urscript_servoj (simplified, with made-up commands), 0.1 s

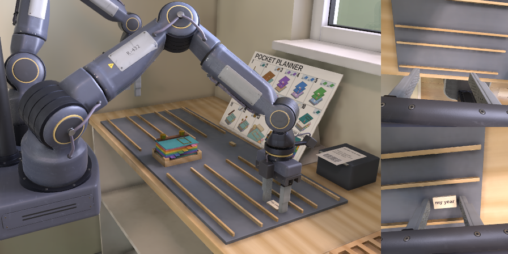R joints -16 67 -65 81 -132 -55 130, 527 -364 22, 0 0 -100, 1 -100 0, 50. L joints -1 18 -8 109 -22 53 7, 414 280 160, -1 0 -100, 1 -100 0, 85. Torso joints 479. Base. Camera -88 -1059 552, 45 82 -35, 88 -48 1
right: servoj([-0.2739, 1.1653, -1.1378, 1.4200, -2.3063, -0.9612, 2.2746])
right: rq_move(139)
left: servoj([-0.0190, 0.3178, -0.1410, 1.8998, -0.3812, 0.9268, 0.1239])
left: rq_move(58)
set_torso([0.479])
set_base([0.000, 0.000, 0.0000])

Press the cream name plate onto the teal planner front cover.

right: servoj([-0.2786, 1.1575, -1.1454, 1.4188, -2.3117, -0.9713, 2.2768])
set_base([0.000, 0.000, -0.0003])
